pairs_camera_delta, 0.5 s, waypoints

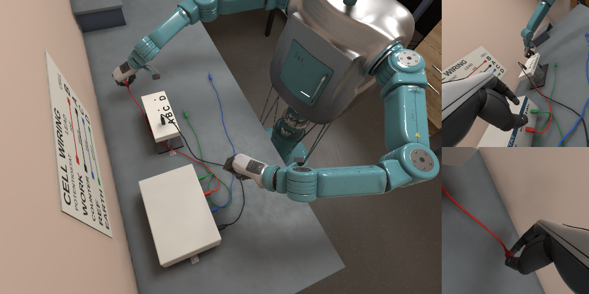R -393 -266 1025, -23 14 96, -90 35 -27, 0, tips 15 36 124, 16 58 125, 7 43 69. L 38 75 728, -36 32 88, 81 58 12, 13, tips 15 -27 125, 15 -66 125, 7 -44 74. Base. Camera 1711, 6 -50 -87

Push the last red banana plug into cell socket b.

R: position x=+7 y=-11 z=-45 rotation rx=-13.0 ry=+4.4 rz=-1.5 thumb thumb_x=+1 thumb_y=+15 thumb_z=-6 index index_x=+2 index_y=-15 index_z=-6 middle middle_x=+0 middle_y=+0 middle_z=-5 | L: position x=+0 y=+0 z=+0 grip=-1 thumb thumb_x=+0 thumb_y=+0 thumb_z=+0 index index_x=+0 index_y=+0 index_z=+0 middle middle_x=+0 middle_y=+0 middle_z=+0 | base forward=+0 left=+0 turn_left=+0.0
